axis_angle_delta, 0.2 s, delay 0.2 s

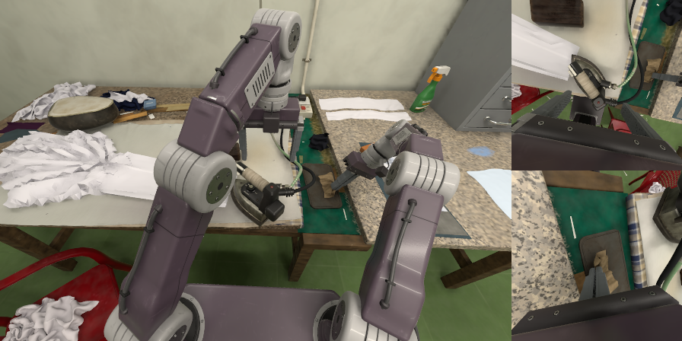R 502 -270 0, -1 47 -88, -4 88 47, 2. L 407 -14 231, 0 0 -100, 0 -100 0, 110. Camera 22 2 585, 68 3 -73, 4 -100 0

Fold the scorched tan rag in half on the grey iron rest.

right position: -1.9 0.0 0.1; rotation: -0.06 0.99 0.15 0.2; gripper: 0.1
left position: 0.0 0.0 0.0; rotation: -0.62 -0.79 -0.03 0.1
